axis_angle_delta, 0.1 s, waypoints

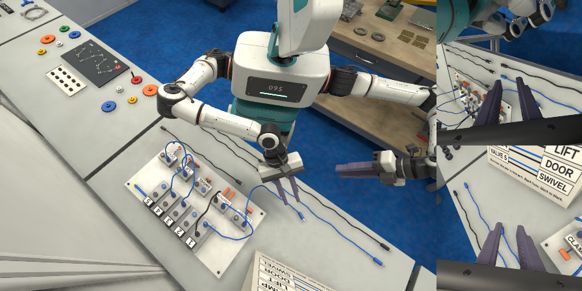R 486 110 1038, 38 48 -79, 34 -87 -36, 28. L 345 290 1029, -13 -64 -76, 20 73 -65, 28. Base. Camera 737 -93 1767, -48 -9 -87, -19 98 0

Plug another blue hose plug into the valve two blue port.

right position: -0.1 1.4 -1.5; rotation: -0.09 -0.75 0.65 4.7
left position: 0.1 -0.1 0.0; rotation: 0.55 0.70 0.46 0.4
base: 0.0 0.0 0.0
